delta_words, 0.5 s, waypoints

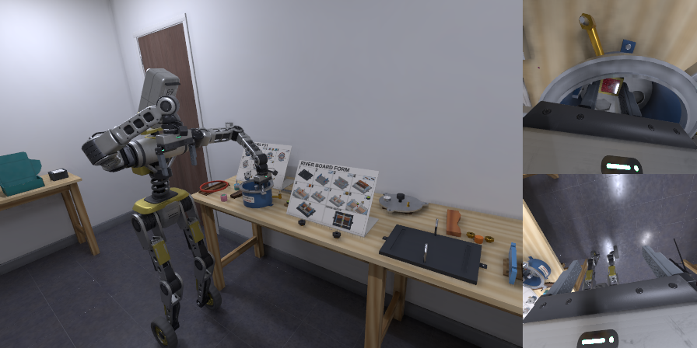R -304 262 898, 0 100 0, -61 0 -79, 110. L -37 640 1496, 0 100 0, -65 0 -76, 34. Base. Camera 699, -3 33 94, 100 9 0

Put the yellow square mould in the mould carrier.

R right 0 L left 1 down 5 away 1 close 10 B500500500
